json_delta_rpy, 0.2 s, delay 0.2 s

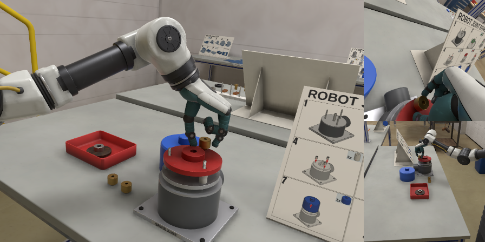R 565 -623 151, -1 0 -100, 74 -67 0, 18, tips 15 24 124, 15 70 125, 6 43 74, -10 40 66, -22 40 59. Base. Camera 80 -902 387, 77 54 -33, 60 -80 8

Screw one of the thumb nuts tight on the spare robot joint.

{"arm": {"position": {"x": 0.3, "y": 0.4, "z": 0.1}}}
